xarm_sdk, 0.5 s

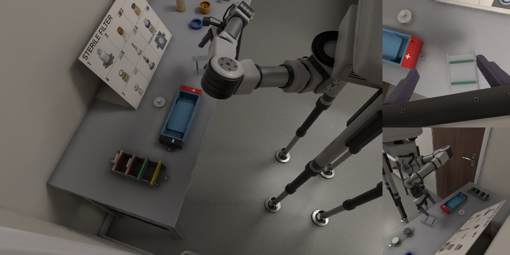R 648 -86 914, 51 27 -82, 47 -88 1, 103. Base. Camera 424 632 1778, 18 -41 -89, -95 -32 -4
arm.set_servo_cartesian([647.8, -86.3, 914.1, 179.2, -35.2, 28.8])
arm.set_gripper_position(796)
base.move(0.0, 0.0, 0.0)

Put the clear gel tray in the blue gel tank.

arm.set_servo_cartesian([653.9, -108.9, 893.9, 180.3, -37.1, 21.3])
base.move(0.0, 0.1, 0.0)
